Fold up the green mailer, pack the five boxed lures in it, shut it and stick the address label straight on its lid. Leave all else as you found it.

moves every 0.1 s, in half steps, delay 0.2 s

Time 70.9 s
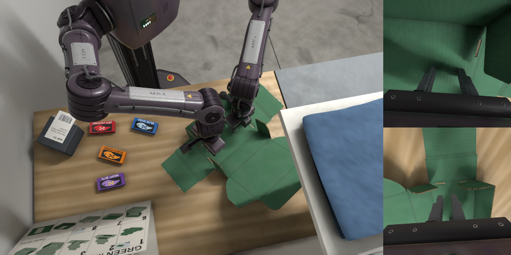C570 R516734313503600497436504577016e444641318 L550763341508599491577500564045e558666415

hold
hold
R502500501
hold
R500500500
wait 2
R504500497499500502540
R506502492499500502540
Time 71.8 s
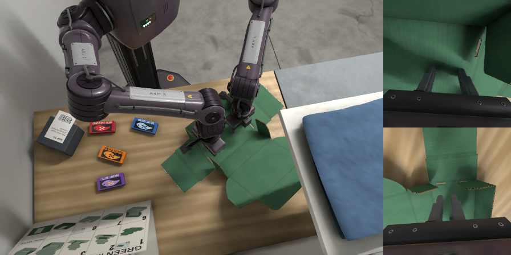C570 R516734313503600497436504577016e444641319 L550763341508599491577500564045e558666415

R511504485500500500540
R517504479500500500540
R522504473500500500540
R524506467500498500540
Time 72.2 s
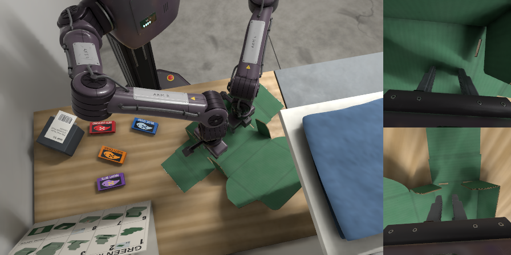C570 R519735310502600497436503577034e447642319 L550763341508599491577500564045e558666415

R521506470500498500540
R518504475500500500540
R512502484500500500533
R508504493
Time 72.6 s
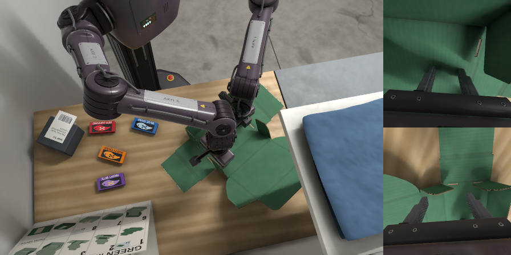C570 R524736303502600497435503576092e453644321 L550763341508599491577500564045e558666415

R504518497504500502500
R501532498506500505500
R500538500507500508500
R496536503507500508500
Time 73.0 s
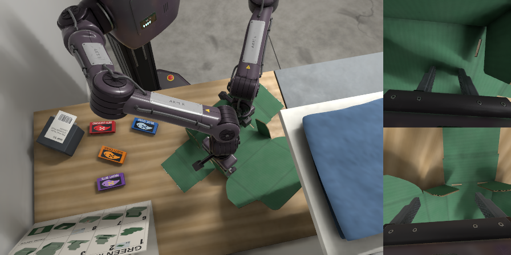C570 R525740302500600500435500576110e457647322 L550763341508599491577500564045e558666415

R490524513506500505500
R481508522
R475494528504500502500
R475486530505502504500e490486498
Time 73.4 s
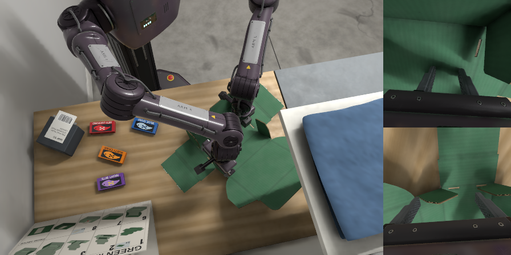C570 R523745304495600504435494576110e458650322 L550763341508599491577500564045e558666415

R474490532505500504500e488488497
R472494531e479490492
R471498533505500504500
R474502532
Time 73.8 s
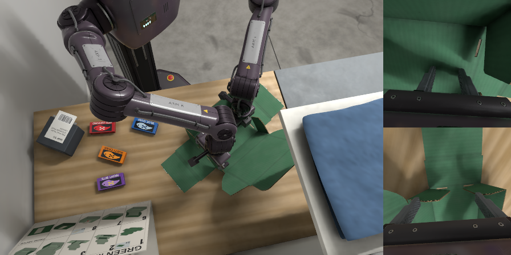C570 R517743311494600507435491576110e453647320 L550763341508599491577500564045e558666415

R483508521497500496500
R492512507491500491500
R497510501494500495500
R500506500498500499500
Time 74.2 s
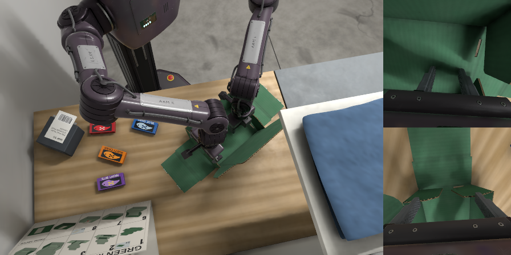C570 R513744315496600504435494576110e447646318 L550763341508599491577500564045e558666415

R500506500
L499516502500500500500
R500508500500500500460 L499516502500500500509
R503512499497500496460 L499512502
R504518497494500495460 L499510502
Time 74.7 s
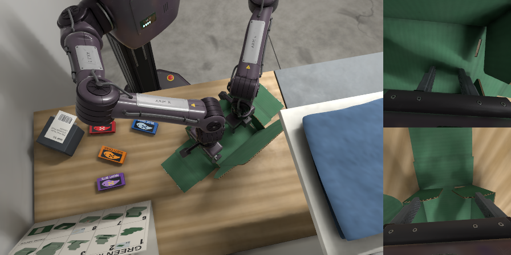C570 R513744315497600503435495576110e447646318 L550763341508599491577500564045e558666415

R503522499492500494500 L499510502
R500526500492500494460
R497524501494502495460
R497520501495502496464 L497506501
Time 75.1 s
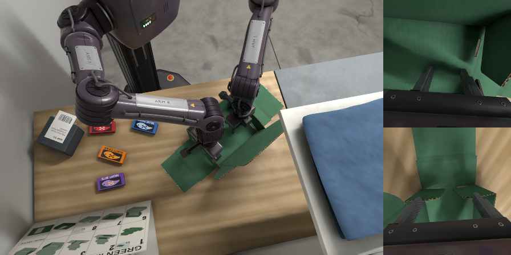C570 R515745314500600500435500576087e446647317 L550763342508599491577500564053e558666415

L495496502
R498510499496500498500 L490480502
L487446500
L484418501
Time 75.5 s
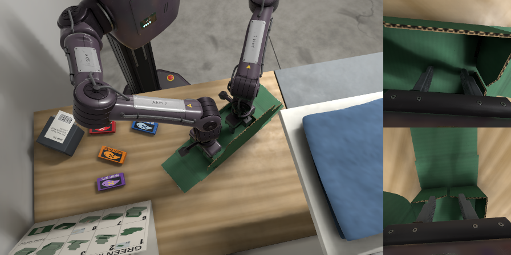C570 R514747314502600498436503577044e445647317 L549762342508599491577500564054e558665415

L489410510
L503418521499498502500e512442526
R501512498 L536444546496500503500e530444554
R501514498499500502500 L567470568494500504500e547468582
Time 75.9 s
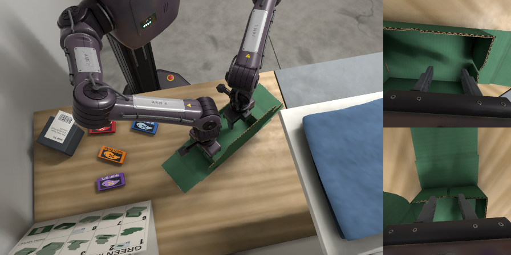C570 R514747314502600498436503577044e445647317 L547745343508599490577500564054e561655419

R501516498 L583490577
R501518498 L587500577
L588508575504500502500
L590516572507500499500e519502558
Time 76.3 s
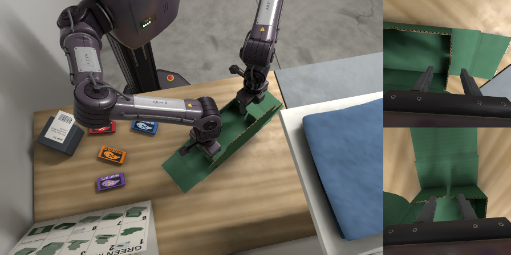C570 R514747314501600497436503576043e445648317 L561739357506599487576504564054e571651438

L591522570508500497500e512504544
L592524568509500500500e510504540
L585536567512500503500
L574548558513500504500
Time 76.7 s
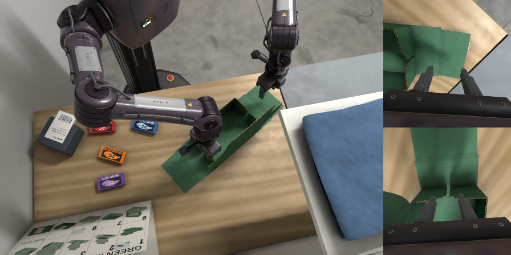C570 R514747314501600497436503576043e446648317 L582742374506599492577501564054e575651451

L551558542511500505500
L526556524508500506500
L508550511
L498542499
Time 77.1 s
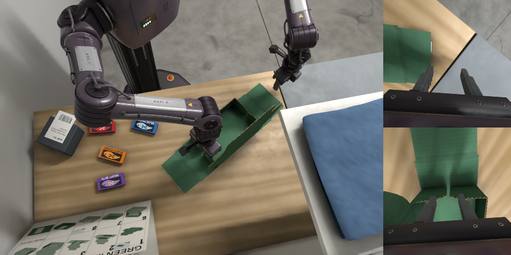C570 R514747314501600497436503576043e446648317 L596753385502600500577499564054e575657450

L496524498
L498506499
hold
hold
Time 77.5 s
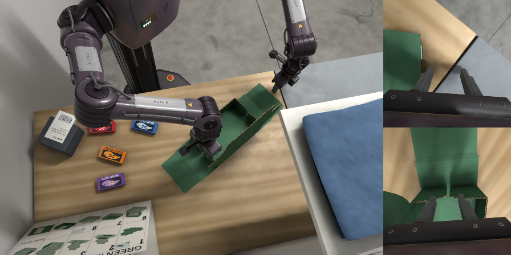C570 R514747314501600497436503576043e446648317 L596761385501600501577498564054e575660449

hold
L501500498
L502500496
hold
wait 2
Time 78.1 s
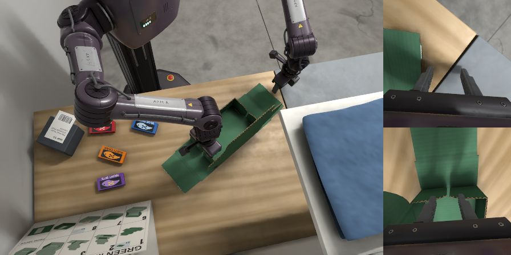C570 R514747314501600497436503576043e446648317 L596761385501600501577498564054e575660448

L496510494499500502500
L494518488
L489514486499500502500
L486504487497500501500
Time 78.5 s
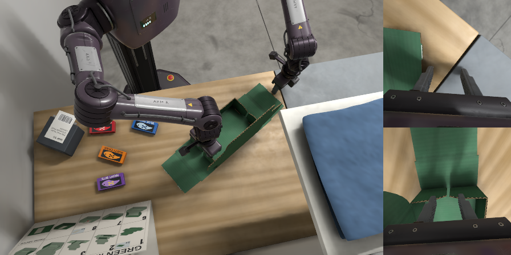C570 R514747314501600497436503576043e446648317 L596763384500600501577499564054e575661447

L489496490492500507500
L494492495489500515500
L492492494484500519500
L492492494482500520500
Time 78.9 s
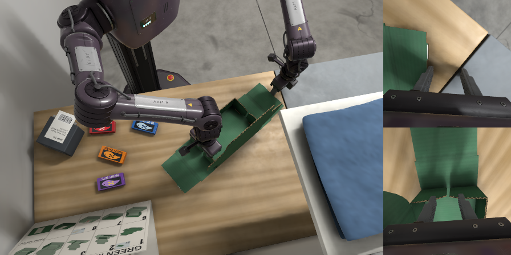C570 R514747314501600497436503576043e446648317 L594762382495600496576507564054e576662449

L488490492480500524500
L486488491478500527500
L484488488478500527500
L481484484476500526500
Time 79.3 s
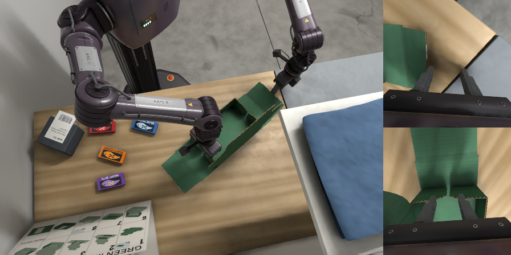C570 R514747314501600497436503576043e446648317 L592760381477595480573530561054e577665456

L480482482480500524500
L480484482485500517500
L485488486491500509500
hold
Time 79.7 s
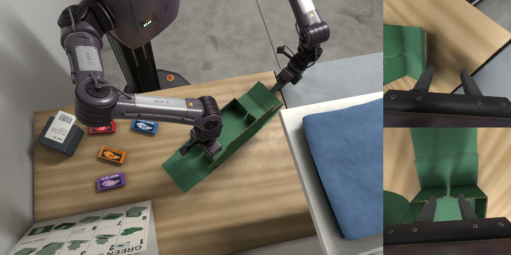C570 R515747315501600497436503576043e446648317 L588757377461586467566551555054e577668460

hold
hold
L485494490498500504500
L472488484495498506500
L469492481496498505500
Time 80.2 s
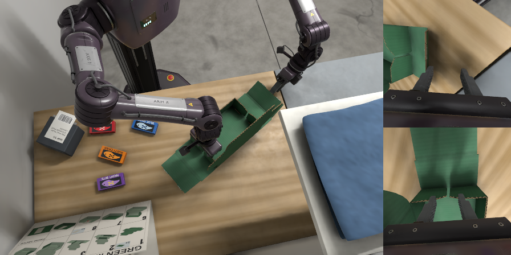C570 R515747315501600497436503576043e446648317 L587756377460585466565553555054e577668461

L472500480
L479510483508500493500
L486512487515500483500e500486471
L481480484512498479500e500470487
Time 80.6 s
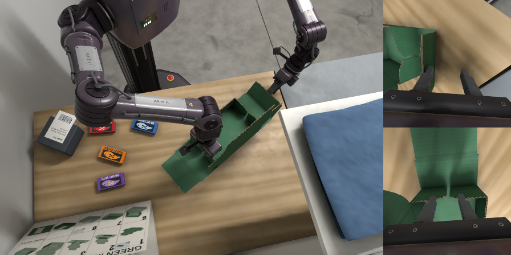C570 R515747315501600497436503576043e446648317 L582755373458583463563556554054e577669461

L472446475504496482500
L462440469501496485500
L455448463501496485500
L448462455500498487500
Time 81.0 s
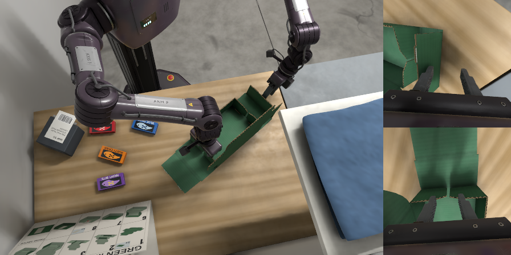C570 R515747315501600498436503576044e446648317 L577748369471590468568544559054e577663461

L444478451498498490500
L447492453497496492500
L455502459496496494500
L466508468492498494500e499504484
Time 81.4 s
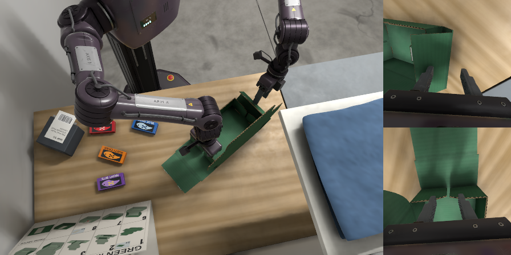C570 R515747315501600497436503576043e446648317 L566741360480592466570538560054e577662455

L476512475492496494500
L488510488495496496500
hold
L501502498
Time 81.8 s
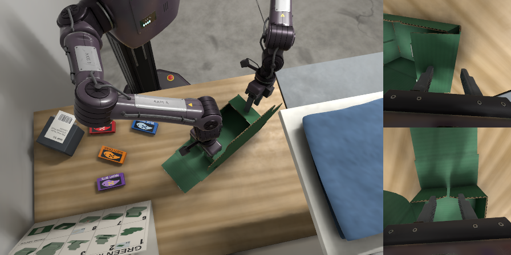C570 R515747315501600497436503576043e446647317 L559743353486591461570538561054e576663453

hold
R497516496500500500506
R498510499
R499504502502500501500 L499504497
R498504504 L498510490498500495500
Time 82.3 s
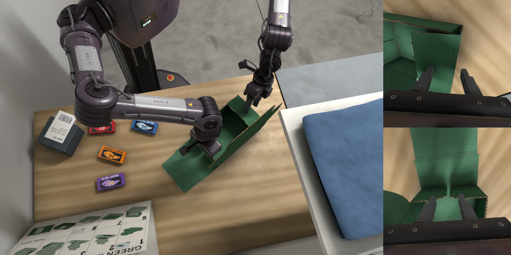C570 R515747315501600498436503576043e446647317 L559743353486591460570538560054e576663453

L496518485494498488500
L494522484494494484500
L497524483497492479500
L501524485499494473500
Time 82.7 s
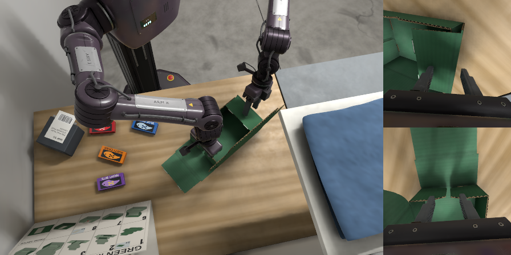C570 R515746315501600498436502577049e446647317 L559746351491590458571536560054e576665451

L502524486502496468500
L506526487505496467500
L510526489505496467500e483494443
L511520490507496468500e479496441
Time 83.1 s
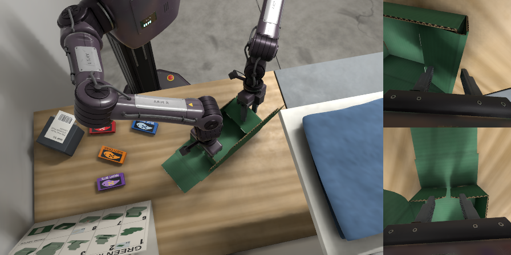C570 R515746315501600498436502577049e446647317 L559750347511590457575521563054e574665443

L511512492507498470500e477498445
L507506494505500480500
hold
hold
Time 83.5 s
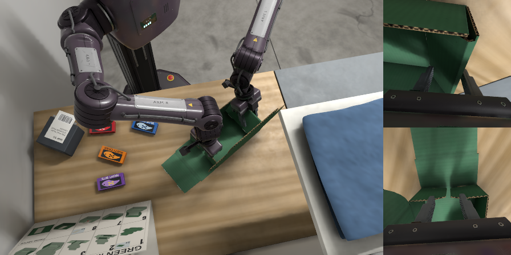C570 R515746315502600498436502577049e445647317 L561754345531587461576501564054e570664433

hold
L502504505500500500460
L504508506500500500460
L506514507500500500460
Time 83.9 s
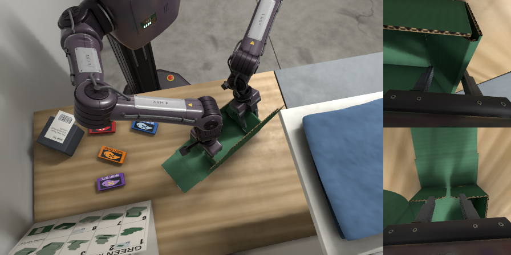C570 R515746315502600498436502576049e445647317 L561754345532586461576500565054e570664433

L507514508
L506514507
L504512506500500500469
L501512503
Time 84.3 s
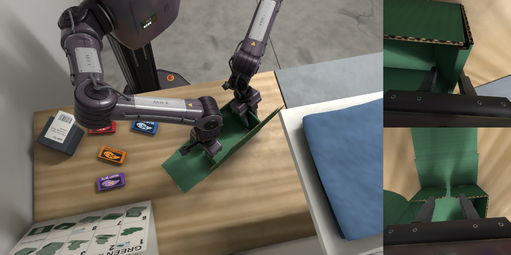C570 R515746315502600498436502576049e445647317 L562757346532586461576500564026e571666434

L502520505503500499500
L502524505
L502528505
R500510500 L499528502
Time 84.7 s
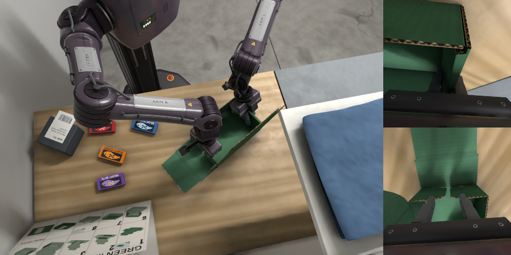C570 R515746315502600498436502576049e445647317 L563757346533586461576501565011e571666434

L498514499
hold
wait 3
L497508501504500497495
L499506502505500494495
